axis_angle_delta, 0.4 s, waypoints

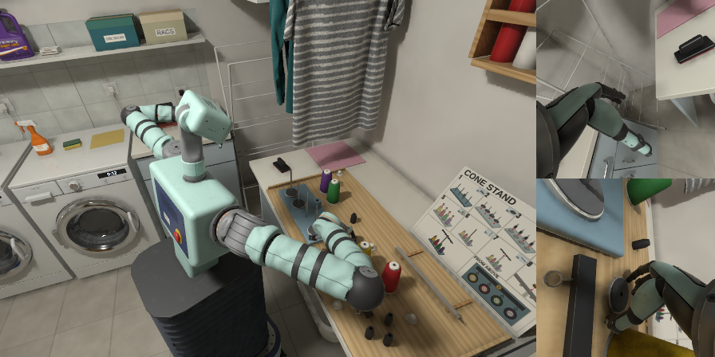R 437 -307 21, 15 -39 -91, 93 37 0, 45, tips 12 0 101, 13 79 102, 5 36 62. L 382 441 159, 0 0 -100, -94 -34 0, 81, tips 13 10 103, 18 -89 104, 3 -90 105. Base. Camera -172 -702 861, 45 66 -60, 80 -60 -6

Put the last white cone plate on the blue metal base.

right position: 0.0 -0.1 -0.2; gripper: 4.1; thumb: 0.0 0.4 -0.4; index: 0.0 -0.4 -0.5; middle: 0.0 0.0 0.0
left position: 0.0 0.0 0.0; thumb: 0.0 0.0 0.0
